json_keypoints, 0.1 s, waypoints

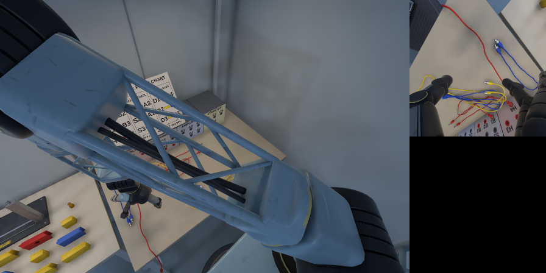R 573 213 151, 11 -5 -99, 81 58 6, 111, tips 0 -69 176, 30 125 156, 0 66 178, -30 125 157. Camera 142 217 952, 51 -42 -75, -64 -77 0
{"arm": {"points": [559.8, 219.5, 270.1, 519.6, 175.3, 147.0, 626.3, 251.4, 154.9], "thumb": [0.0, -68.6, 176.0], "index": [30.3, 125.2, 156.3], "middle": [0.0, 66.1, 178.0], "ring": [-30.3, 124.7, 157.0]}}

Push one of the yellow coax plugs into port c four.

{"arm": {"points": [606.7, 113.4, 278.1, 582.8, 53.7, 157.4, 636.9, 173.3, 158.9], "thumb": [0.0, -68.1, 176.2], "index": [30.3, 124.6, 155.9], "middle": [0.0, 66.8, 178.0], "ring": [-30.3, 124.3, 157.5]}}
